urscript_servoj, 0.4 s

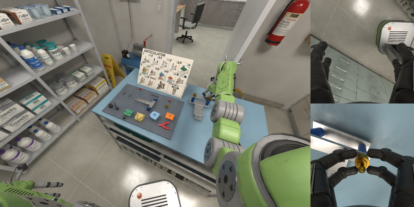R joints 31 37 45 18 136 125 -160, 577 -497 79, 0 0 -100, -9 -100 0, 16, tips 18 -16 130, 18 16 130, -18 16 130, -18 -16 130. L joints 65 -52 93 77 106 163 131, 203 462 87, 0 0 -100, 0 -100 0, 126, tips 18 74 147, 18 -74 147, -18 -74 147, -18 74 147. Torso joints 749. Base. Head -10 50. Camera 109 -14 691, 63 -11 -77, -17 -98 0
servoj([0.5442, 0.6450, 0.7896, 0.3137, 2.3783, 2.1791, -2.7886]) # right
rq_move(223) # right
set_thumb([0.018, -0.016, 0.130]) # right
set_index([0.018, 0.016, 0.130]) # right
set_middle([-0.018, 0.016, 0.130]) # right
set_ring([-0.018, -0.016, 0.130]) # right
servoj([1.1430, -0.9089, 1.6187, 1.3467, 1.8585, 2.8479, 2.2863]) # left
rq_move(0) # left
set_thumb([0.018, 0.074, 0.147]) # left
set_index([0.018, -0.074, 0.147]) # left
set_middle([-0.018, -0.074, 0.147]) # left
set_ring([-0.018, 0.074, 0.147]) # left
set_torso([0.749])
set_base([0.000, 0.000, 0.0000])
set_head([-0.1738, 0.8774])

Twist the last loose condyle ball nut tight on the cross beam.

servoj([0.5444, 0.6346, 0.8109, 0.3036, 2.3873, 2.1693, -2.8869]) # right
rq_move(249) # right
set_thumb([0.018, -0.009, 0.130]) # right
set_index([0.018, 0.009, 0.130]) # right
set_middle([-0.018, 0.008, 0.131]) # right
set_ring([-0.018, -0.008, 0.131]) # right
set_base([0.000, 0.000, 0.0001])
